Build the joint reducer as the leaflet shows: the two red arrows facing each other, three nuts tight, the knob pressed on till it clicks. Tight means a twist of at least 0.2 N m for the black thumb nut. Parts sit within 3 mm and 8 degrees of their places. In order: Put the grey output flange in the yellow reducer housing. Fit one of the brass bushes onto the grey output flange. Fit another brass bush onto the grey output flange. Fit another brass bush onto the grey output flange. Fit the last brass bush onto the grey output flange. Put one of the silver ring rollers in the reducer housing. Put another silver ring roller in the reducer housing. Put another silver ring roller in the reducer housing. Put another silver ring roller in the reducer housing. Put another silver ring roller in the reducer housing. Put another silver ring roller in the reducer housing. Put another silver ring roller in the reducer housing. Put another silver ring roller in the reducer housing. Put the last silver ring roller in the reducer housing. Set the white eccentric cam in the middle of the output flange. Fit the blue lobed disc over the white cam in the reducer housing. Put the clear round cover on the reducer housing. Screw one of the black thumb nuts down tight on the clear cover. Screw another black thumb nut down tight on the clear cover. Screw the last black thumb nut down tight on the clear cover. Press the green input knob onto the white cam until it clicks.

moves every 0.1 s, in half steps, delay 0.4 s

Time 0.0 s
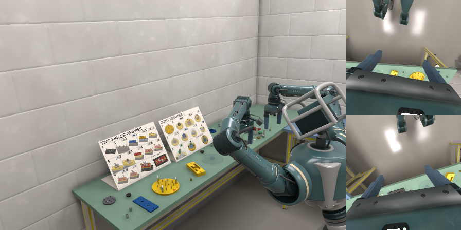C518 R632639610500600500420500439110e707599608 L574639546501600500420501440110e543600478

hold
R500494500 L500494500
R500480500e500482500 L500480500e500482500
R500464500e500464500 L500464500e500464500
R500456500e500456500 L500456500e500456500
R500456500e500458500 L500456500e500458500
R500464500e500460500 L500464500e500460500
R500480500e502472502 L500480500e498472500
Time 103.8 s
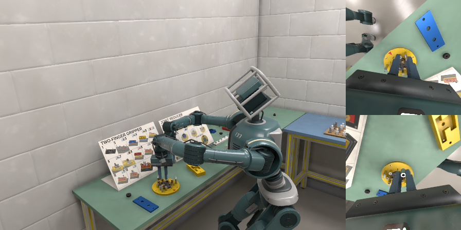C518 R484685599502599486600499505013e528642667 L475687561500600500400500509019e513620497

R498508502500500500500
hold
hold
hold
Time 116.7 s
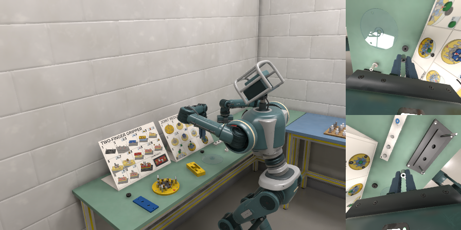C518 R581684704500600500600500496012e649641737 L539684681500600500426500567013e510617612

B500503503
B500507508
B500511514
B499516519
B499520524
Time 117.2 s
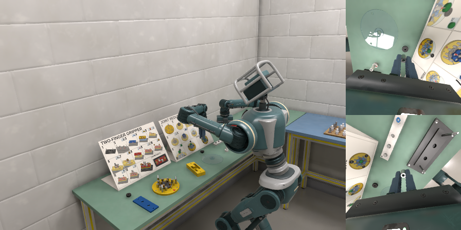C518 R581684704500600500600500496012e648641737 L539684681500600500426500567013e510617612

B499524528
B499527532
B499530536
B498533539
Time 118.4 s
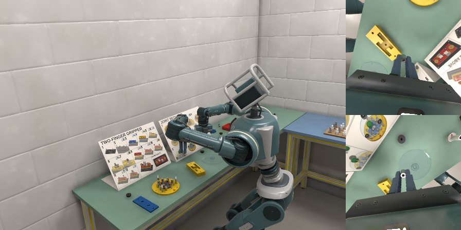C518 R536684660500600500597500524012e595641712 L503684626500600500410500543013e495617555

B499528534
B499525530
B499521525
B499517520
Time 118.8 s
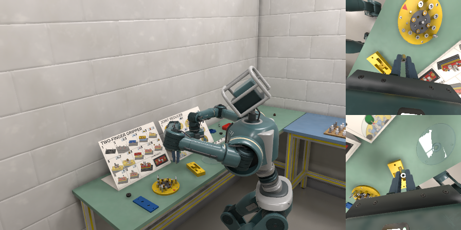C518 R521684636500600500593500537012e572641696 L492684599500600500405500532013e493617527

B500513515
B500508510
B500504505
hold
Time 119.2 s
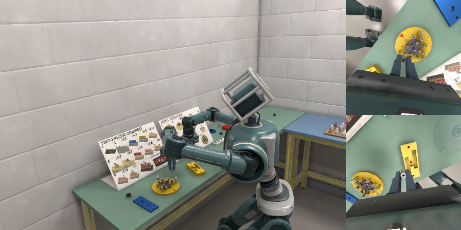C518 R512684619500600500590500545012e557641682 L487684579500600500403500523013e494617506

hold
hold
hold
R483500475 L495500472
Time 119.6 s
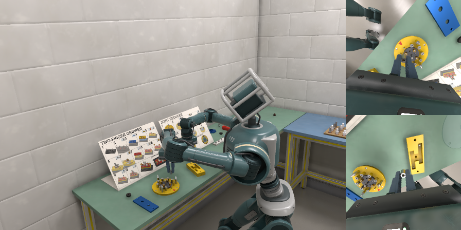C518 R510684614500600500588500547012e552641676 L485684573500600500402500521013e495617499

R466500445500498500500 L490500442
R447500418 L485500411
R436500402500496500500 L482500393e518502401
R434500396 L482500397e524502405
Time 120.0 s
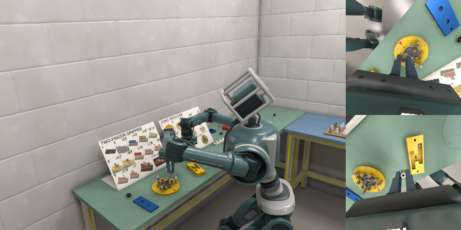C518 R510684614500600500588500547012e552641676 L485684573500600500402500521013e495617499

R434504396500498502500 L487500410e525506421
R440512408500498502500 L489500434e522506441
R449522422500496502500 L492500456e515504465
R464546443 L497500478
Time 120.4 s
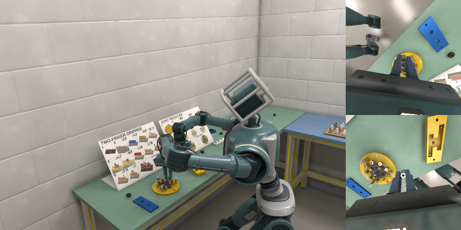C518 R498684595501600500587499549012e536641662 L482684552500600501402500521013e497617482

R477564463
R487560482498500502500
R496546496
R500524502
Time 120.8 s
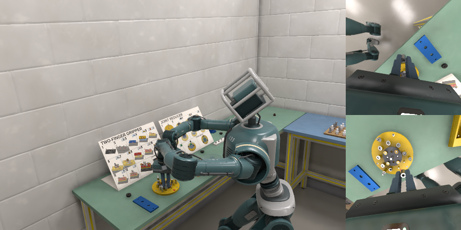C518 R486688575501600501586499551012e524641642 L480684539500600500402500521013e502619468

hold
hold
hold
L500500500500502500500
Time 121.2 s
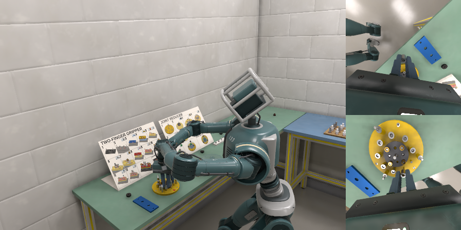C518 R484700572500600500586500551012e522647637 L480684539500600500402500521013e502619467

R500500500
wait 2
R500504500
R502506500
R502510500
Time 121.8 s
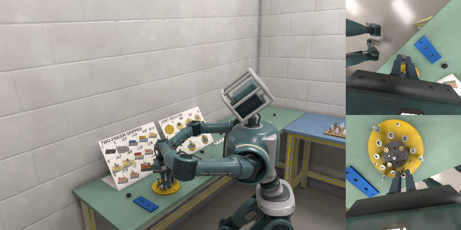C518 R484700572500600500586500551012e522647637 L480684539500600500402500522013e502619467

R500512500
R500518500
R500522500
R500518500
R500512500
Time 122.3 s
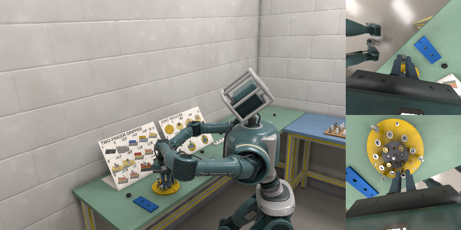C518 R484701572500600500586500551012e523648637 L480684539500600500402500521013e502619467

R500508500
hold
hold
R500504500500500500510
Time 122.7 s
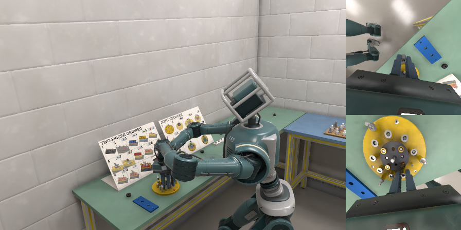C518 R484705572500600500586500551012e523650637 L480684539500600500402500521013e502619467

R500504500500500500506
hold
hold
hold
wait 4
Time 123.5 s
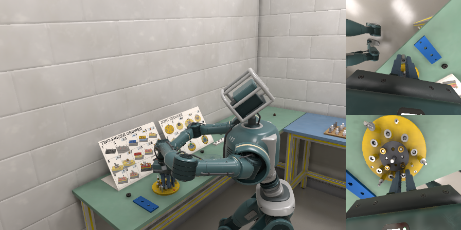C518 R484706572500600500586500551013e523650637 L480684539500600500402500521013e502619467

hold
R500472500
R500442502
R508426512 L500500500
R517424527
R530442547
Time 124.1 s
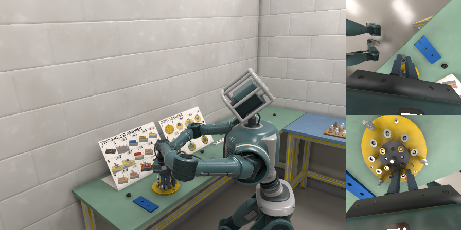C518 R484706572500600500586500551018e523650637 L480684539500600500402500521013e502619467

R543466564
R553484580
R560494592500500498500 L500500502
R564500600 L502500512500506500500
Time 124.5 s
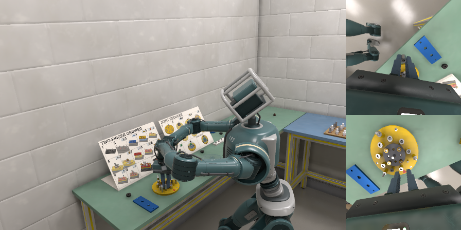C518 R486692575499600500586500551018e523643640 L480684539500600500402500521013e502619467

R568502601 L505500526500516500500
R570502601 L508500542500524500500
R570500601 L510500552500532500500
R572500601 L512500562500538500500
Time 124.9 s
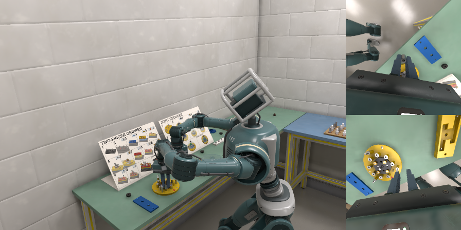C518 R496686592499600500586501551018e533641658 L480684539500600500402500521013e502619467

R576502599 L515500569500542500500e482494563
R580502595 L513498572500542500500
R582500593500500498500 L513500570500542500500
R584500589 L512504564500538500500
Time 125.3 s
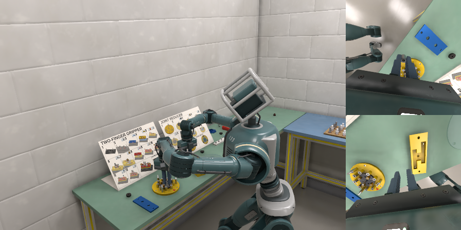C518 R511686615499600500586501551018e553642677 L481684548500600500408500538013e499619475

R587502587 L512506558502534502500
R589500585 L510508554502532502500
R593500582 L510516548500530500500e496508550
R593500580e644488456 L508526544500526500500e498510544
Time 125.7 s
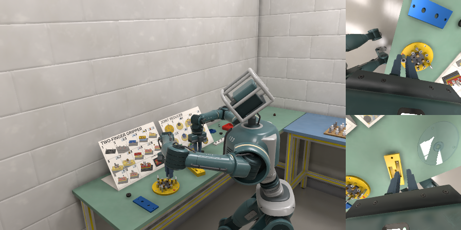C518 R528686636499600500586501551018e582642689 L484684563501600499425501566013e495619489

R593500578e634494445 L507534536500522500500
R593500576 L505542522500514500500
R593500576 L500546510
R585502569500500498500 L500544502502502500500
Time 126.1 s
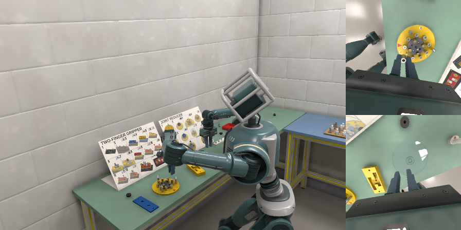C518 R548687656499600500586501551018e617638687 L487687575500600500444500583013e494621501

R570500557 L500536500
R552500542e533500465 L500528500
R533500529e523506477 L500518500
R515500515 L500508500
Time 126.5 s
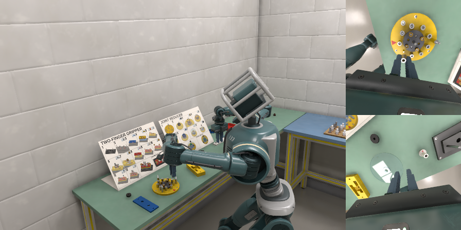C518 R569687673499600500586501551018e644636673 L488696581500600500453500588013e493625507

L500502500
R500500500
hold
hold
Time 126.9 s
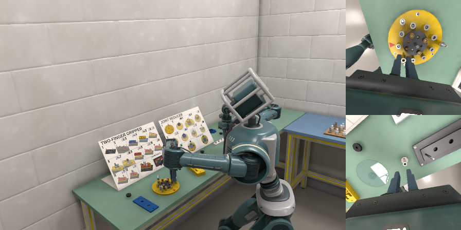C518 R581687683500600500586500551018e654636664 L488702581500600500454500589013e492629507

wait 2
R500522502500500500509 L500502500
R498542504 L500504500
R498550504 L502508502
R498550502 L502512502
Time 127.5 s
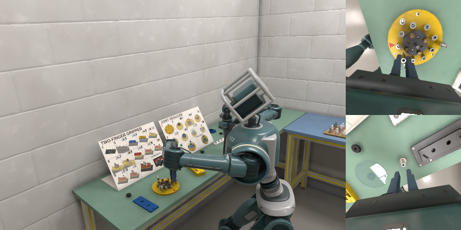C518 R581687684500600500586500551018e654636664 L488702581500600500454500589013e492629507

R500544500 L500518500
R500536500e500506502 L500520500
R500528500 L500520500
R500524500 L500516500
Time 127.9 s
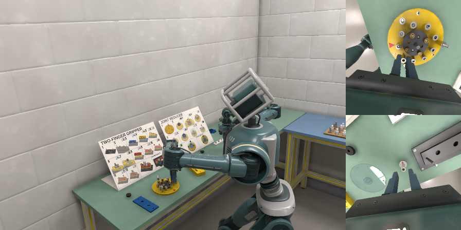C518 R581696685500600500586500551027e653636665 L488704581500600500454500589013e492630507

R500514500
hold
R500500500
hold
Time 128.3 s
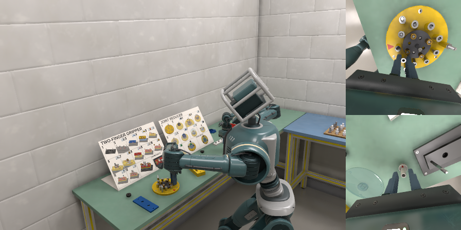C518 R581704685500600500586500551027e653636665 L488708581500600500454500589013e492632508

R500500500500500500472 L500502500500500500510
L500502500500500500506
hold
hold
hold
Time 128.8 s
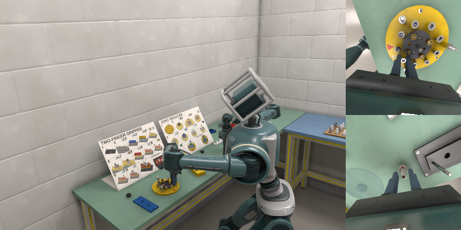C518 R581705685500600500586500551027e652636666 L488708581500600500454500589013e492632508

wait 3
R500472500 L500490500
R500442500 L500478500
R498418496500496500500e502506496 L500466500
R490406492500492500500 L500456500e504472498
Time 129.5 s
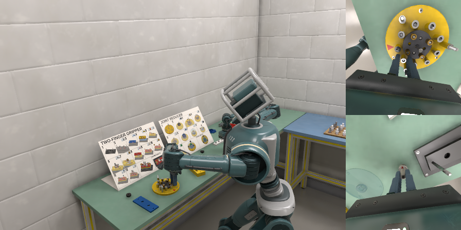C518 R581705685500600500586500551012e652636666 L488708581500600500454500589019e492632508

R471422475500476500500 L500448500e506464498
R452448454498458498500 L504446498e504472496
R438470440498444498500 L514452497e504476494
R427486431498434500500 L526460497
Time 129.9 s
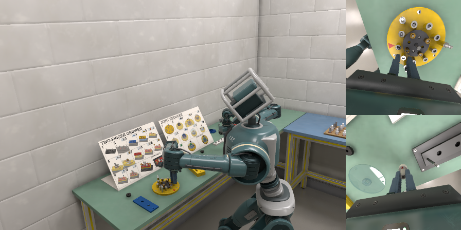C518 R581693684500600500586500552012e654636664 L488704581500600500454500589019e492630507

R419494423498428500500 L534472497
R413498417500424500500 L540482496
R411500415498422502500 L544488494
R411500415498420502500 L548490494
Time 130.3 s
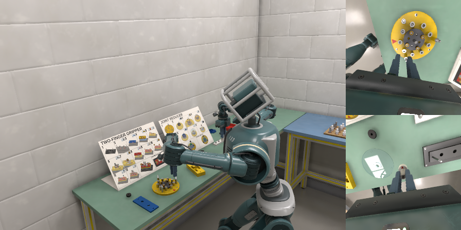C518 R571680675500600500567500574012e646637672 L490693581500600500454500589019e493624506

R413502415498420500500 L552494494
R411502415498420500500 L554498496e504484506
R411500415498420502500 L558500496
R411500415498422502500e351502482 L564500494
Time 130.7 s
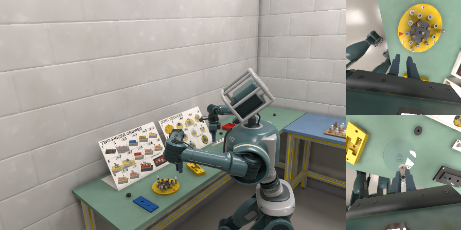C518 R553680657500600500515499599012e621638686 L498688580500600500454500589019e494620505

R411500413500422502500 L562500494500500500500
R411500415500420502500 L558500494
R411502415498420500500 L550500494
R411502415498422500500 L544500494
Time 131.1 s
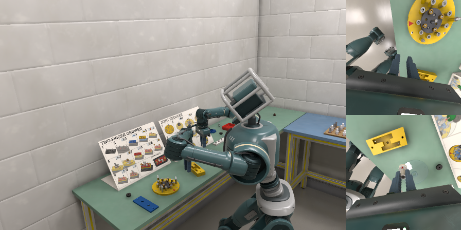C518 R533680638501600500454500589012e586640689 L510687579500600500454500589019e494617506

R411500417500422502500 L536500497e507488516
R409500417500420502500 L530500499
R409500417498422502500 L522500497500498500500
R411502419498424502500 L514500497
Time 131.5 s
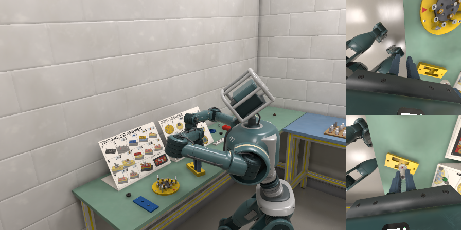C518 R514680618501600500411501546012e556641679 L523687577500600500454500589019e495616509

R419506427500430502500 L508500500
R427514437500438502500
R438528448498448502500
R450540460500458502500
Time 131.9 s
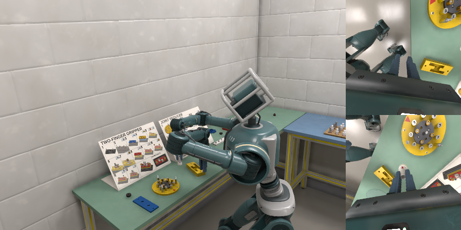C518 R495680599501600500401501487012e535641661 L530687577500600500453500588019e496614511

R471542477500476502500
R488536494500490502500
R496522504
R498508504
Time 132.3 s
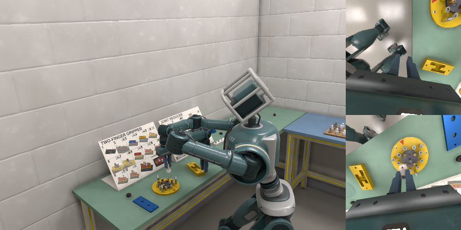C518 R479683583501600500418500442012e524641643 L531687577500600500453500588019e496614512

hold
hold
hold
hold
